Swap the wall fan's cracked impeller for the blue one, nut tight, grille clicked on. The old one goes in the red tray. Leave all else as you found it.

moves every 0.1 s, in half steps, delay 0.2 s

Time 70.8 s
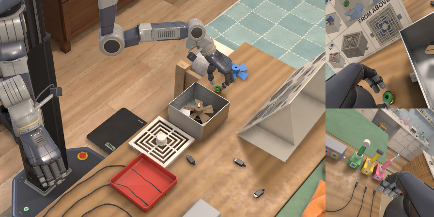C547 R433790463500600500562500421062t514508625i521585625m504586625r488586622l472588609e401806515 L560853615500600500408500540031t515476625i524431625m506432625r489458557l478459552e457809617

L462452434m501499500r500500502
L454478420r500500502l501502503
L449494411
L446502408r500500502l501501503
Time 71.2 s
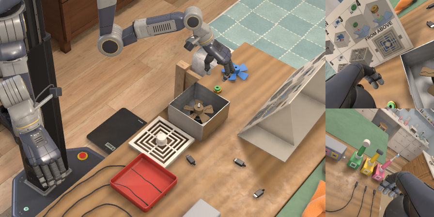C547 R433790463500600500561500421062t514508625i521585625m504586625r488586622l472588609e401806515 L555836606500600500408500540046t515484625i524423625m506424625r490460562l478460556e456809617

L448506409r500500502
L455522419
L462542436
L477548463
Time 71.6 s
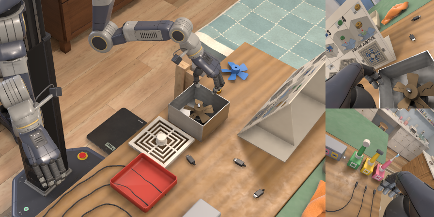C547 R433790463500600500561500421062t514508625i521585625m504586625r488586622l472588609e401806515 L544836587500600501408500540046t515484625i524423625m507423625r490460565l479461559e450810622

L490546486
L495540497
L496532499
L496518499
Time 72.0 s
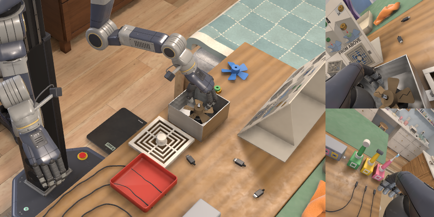C547 R433790463500600500562500421062t514508625i521585625m504586625r488586622l472588609e402806515 L540845578500600501408499539046t515484625i524423625m507423625r490460566l479461559e448809625

hold
hold
hold
Lt500494500i500505500m500505500
hold
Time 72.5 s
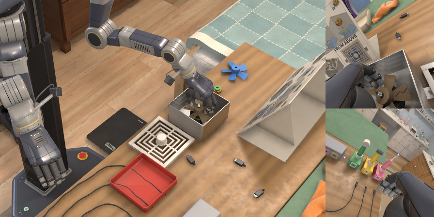C547 R433790463500600500562500421062t514508625i521585625m504586625r488586622l472588609e401806515 L540849579500600500408500540046t515484625i524423625m507423625r490460566l479461559e447809626

L495502497500502500500t500495500i500505500m500505500
Lt500495500i500505500m500505500
Lt500496500i500505500m500505500
Lt500495500i500505500m500505500
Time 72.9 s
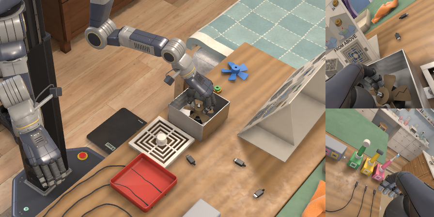C547 R433790463500600500562500421062t514508625i521585625m504586625r488586622l472588609e401806515 L540849579500600500409500540035t515478625i524429625m507429625r490460566l479461559e447809626

Lt500499500i500501500m500505500
Lt500498500i500501500m500501500
Lt501489497i499505498m500503498r500500499l500500499
L495500497t501481495i499509498m499506497r500500497l501500497
L495488497t501483495i499508498
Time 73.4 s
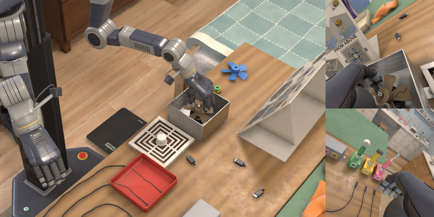C547 R433790463500600500562500421062t514508625i521585625m504586625r488586622l472588609e401806515 L540849579500600500408500540029t515477625i524432626m507433626r490460566l479461559e447809626

L497476497i499509498m500508498r500500497l501499497
L497474497m500508497r500500497l501500497
L495478497t501484496l500500498
L495488497r500499497l500500498
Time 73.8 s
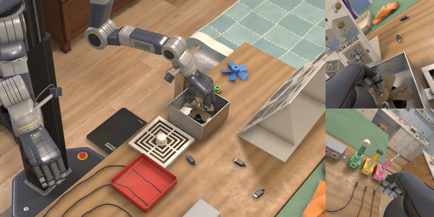C547 R433790463500600500562500421062t514508625i521585625m504586625r488586622l472588609e401806515 L540845579500600500408500540026t515474624i524432625m506433625r490460562l479461556e448809625

Lt501483495l500499498
Li498510497m500508497r500499497l500499498
Lt502482495
L495496497t502481495r500499498l500499499
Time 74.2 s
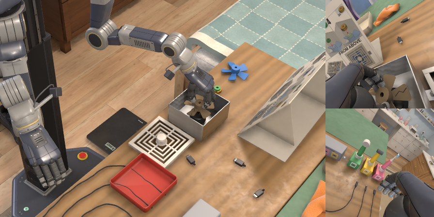C547 R433790463500600500562500421062t514508625i521585625m504586625r488586622l472588609e401806515 L540843579500600500408500540026t515474624i524433625m506434625r490459559l479460553e448809625

L494468495m500509497l500499499
L490440488r500499499
L473444458500508500500t502480495r500499499l500499499
L453466426502518499500t502480494i499511497
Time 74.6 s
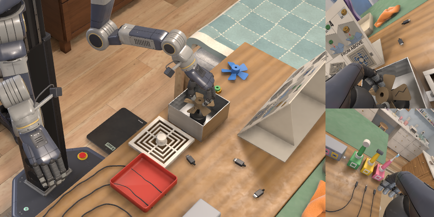C547 R433790463500600500562500421062t514508625i521585625m504586625r488586622l472588609e401806515 L539838578500600500408500540026t515474624i524433625m506434625r490458557l478459551e449810624

L443486411502522501500t502479493m500510496r499499499
L439498405501522502500
L436502404500522500500t502479494i498511497
L436502404500524500500
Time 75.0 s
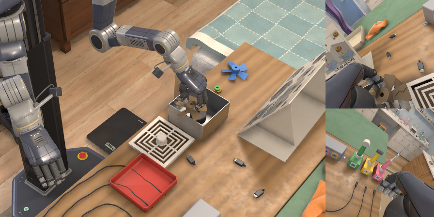C547 R433790463500600500561500421062t514508625i521585625m504586625r488586622l472588609e401806515 L530831563500600501414500552026t515474624i524433625m507434625r490457556l478458551e451810621

L439502405500524500500
L439502405499522502500
L439504405499522502500
L439504405500522500500
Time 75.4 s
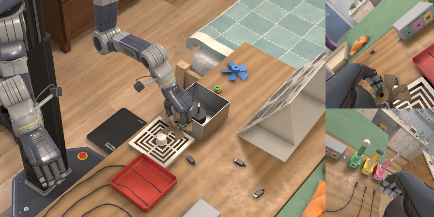C547 R433790463500600500561500421062t514508625i521585625m504586625r488586622l472588609e402806515 L517831542500600501425500566026t515474624i524433625m507434625r490457556l478458551e454809617

L439508405500524500500
L438516408498524501500
L440528409498522501500e499496475
L446540416500520500500
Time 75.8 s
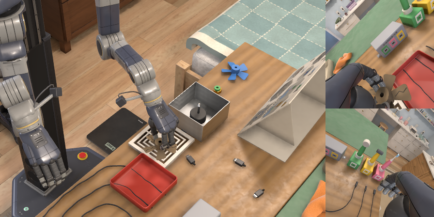C547 R433790463500600500561500421062t514508625i521585625m504586625r488586622l472588609e402806515 L504832522500600501438500578026t515474624i524433625m507434625r490457556l478458551e458808607

L459552439500514500500
L475558464498508501500
L487540483
L494516495
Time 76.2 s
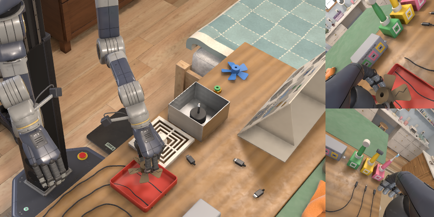C547 R433790463500600500561500421062t514508625i521585625m504586625r488586622l472588609e402806515 L494841506500600501448499586026t515474624i524433625m507434625r490457556l478458551e458806599

hold
hold
hold
hold
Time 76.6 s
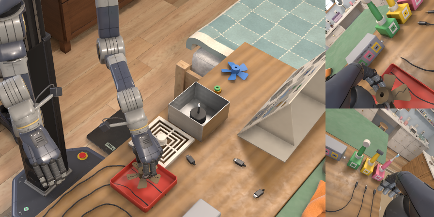C547 R433790463500600500562500421062t514508625i521585625m504586625r488586622l472588609e402806515 L493845505500600500449500586026t515474624i524433625m507434625r490457556l478458551e458805599

L499504498
hold
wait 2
L498528499
L496550501
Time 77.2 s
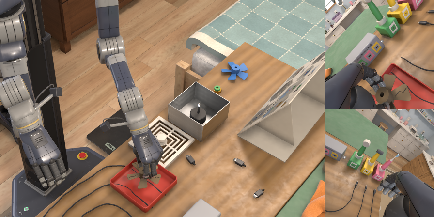C547 R433790463500600500562500421062t514508625i521585625m504586625r488586622l472588609e402806515 L493845505500600500449500586026t515474624i524433625m507434625r490457556l478458551e458806599

L496548501
L498534499
L498528499
L497526497
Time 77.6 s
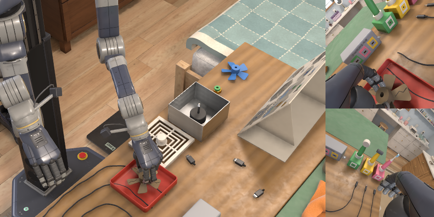C547 R433790463500600500562500421062t514508625i521585625m504586625r488586622l472588609e402806515 L493853506500600500449500586026t515474624i524433625m507434625r490457556l478458551e458806600

hold
L497506497
hold
hold
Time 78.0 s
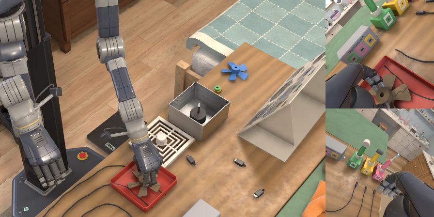C547 R433790463500600500562500421062t514508625i521585625m504586625r488586622l472588609e402806515 L493857505500600500449500586026t515474624i524433625m507434625r490457556l478458551e458806600

Lt502484496i498509498m499507498
L498504499502502499500t501494499i499503499m500503499
Lt500501500i500499500m500499500
L498500499500498500500t500502500i500498500m501498500
L498474499500494500500t500503500i500497500m500497500
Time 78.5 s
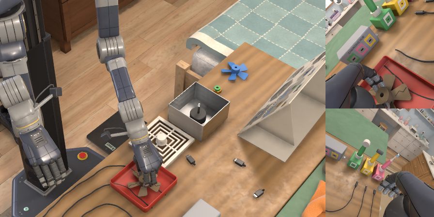C547 R433790463500600500562500421062t514508625i521585625m504586625r488586622l472588609e402806515 L493857506500600500449500586027t515475624i524433625m506434625r490457556l478458551e458806600

L499442502500490500500t500504500i500496500m500496500
L513428521500486500500t500511500i500489500m500488500r500501504l501502504
L526432545500482500500t500511500i500489500m500487500r500501503l500501503
L540448565502482501500r500502506l501502506
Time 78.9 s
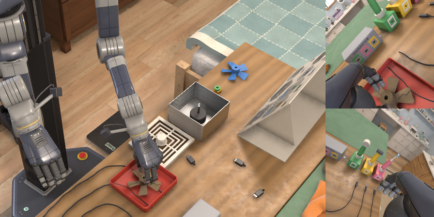C547 R433790463500600500562500421062t514508625i521585625m504586625r488586622l472588609e402806515 L494850506500600500446500584034t515478624i524429625m507430625r490457556l478458551e458806600

L548464578502484501500r500501504l500501503
L551480583500486500500l500500503
L552490585502486499500r500500502l500500502
L553496587502486499500r500500502
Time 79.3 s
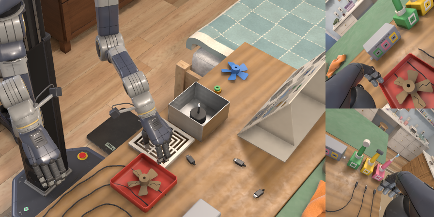C547 R433790463500600500562500421062t514508625i521585625m504586625r488586622l472588609e402806515 L502838520500600500435500576056t515489624i524418625m507418625r490459562l478461556e457808607

L552498585502488499500r500500502
L552500585502488499500r500500502l501500501
L552502585500488500500l501500501
L552502585500490500500
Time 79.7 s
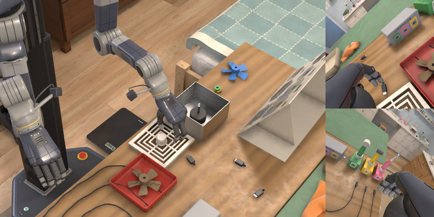C547 R433790463500600500562500421062t514508625i521585625m504586625r488586622l472588609e402806515 L514836539500600500428500569057t515489624i524418625m507417625r490459564l478461558e454809616

L552502585502490499500
L552502585502488499500
L552502585502488499500
L552502585500488500500
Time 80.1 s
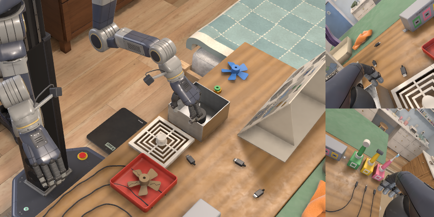C547 R433790463500600500562500421062t514508625i521585625m504586625r488586622l472588609e402806515 L527836559500600500423500563057t515489624i524418625m507417625r490459565l479461559e451810622

L552502585500488500500
L553502587502488499500
L550502585502488499500
L550500585502488499500
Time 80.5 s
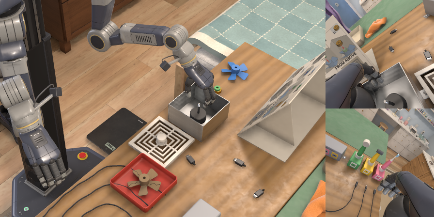C547 R433790463500600500562500421062t514508625i521585625m504586625r488586622l472588609e402806515 L539836578500600499417500556057t515489624i524418625m507417625r490459565l479461559e450810622

L552500585502488499500
L552500585500488500500
L552500585500488500500
L550502585502488499500e579484462
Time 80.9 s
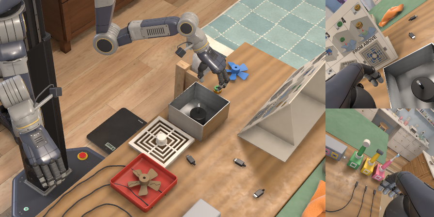C547 R433790463500600500562500421062t514508625i521585625m504586625r488586622l472588609e402806515 L551836598500600500412500548057t515489624i524418625m507417625r490459565l479461559e455810618

L550504585502486499500
L549508583502484499500
L549514583502480499500
L549524582500476500500
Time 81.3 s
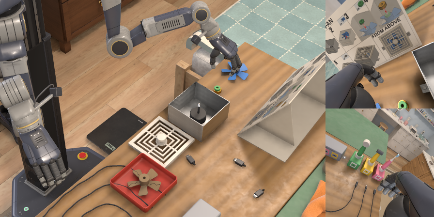C547 R433790463500600500562500421062t514508625i521585625m504586625r488586622l472588609e401806515 L564836617500600500408500540057t515489624i524418625m507417625r490459565l479461559e466808612

L545534574500470500500
L530546554502466499500
L515552531502466499500
L503534512501478498500
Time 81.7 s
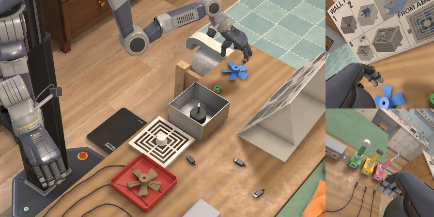C547 R433790463500600500562500421062t514508625i521585625m504586625r488586622l472588609e401806515 L575841635499600499403499522057t515489624i524418625m507417625r490459565l479461559e478804611

L496512499
hold
hold
hold
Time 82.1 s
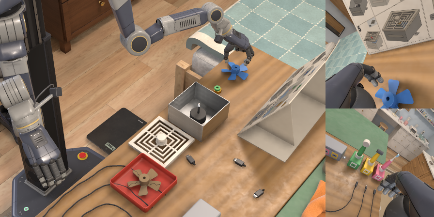C547 R433790463500600500562500421062t514508625i521585625m504586625r488586622l472588609e401806515 L578848640500600500400500507057t515489624i524418625m507417625r490459566l479461559e478804611

hold
L495500497
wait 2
L497516503t500495500i500505500m500505500
L500532506
L500532506t500499500i499500500m500501500
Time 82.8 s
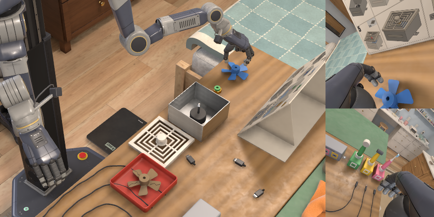C547 R433790463500600500562500421062t514508625i521585625m504586625r488586622l472588609e401806515 L578848640500600500400500507057t515489624i524418625m507417625r490459566l479461559e478804611

L496524501t500494500i499503500m500502500
L493522498t500498500i500501500
L493520498t500493499i500504499m500504499
L495512497t500501500i501500500m500501500
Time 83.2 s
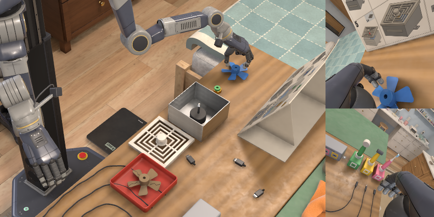C547 R433790463500600500562500421062t514508625i521585625m504586625r488586622l472588609e401806515 L579854641500600500400500507049t515485625i523421625m507421625r490459566l479461559e479804612

L495504497i500499500
hold
Lm500499500
L493500498501500502500t500496500i500504500m500504500
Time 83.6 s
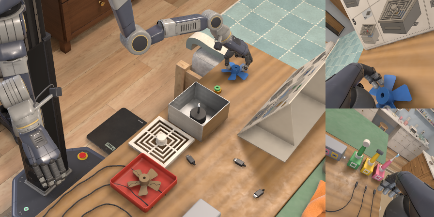C547 R433790463500600500561500421062t514508625i521585625m504586625r488586622l472588609e401806515 L579857641500600500400500507045t515483624i524423625m507423625r490459566l479461559e478804612

Lt500495500m500505500
L495500497t500495500i500504500m500505500
Lt500496500i500504500m500505500
Lt500496500i500504500m500505500
Lt499496500i500504500m500505500
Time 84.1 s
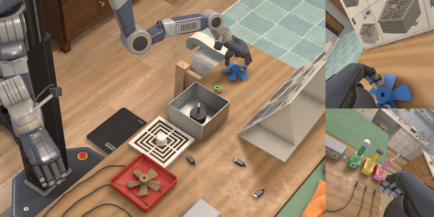C547 R433790463500600500561500421062t514508625i521585625m504586625r488586622l472588609e401806515 L579857641500600500400500507037t515479625i524427625m507428625r490459566l479461559e479804612

Lt499495500i500504500m500505500
Lt500501500i500504500m500499500
Lt500497499i500499500m500501499
Lt501489497i499502499m500505498r500500499l500500499
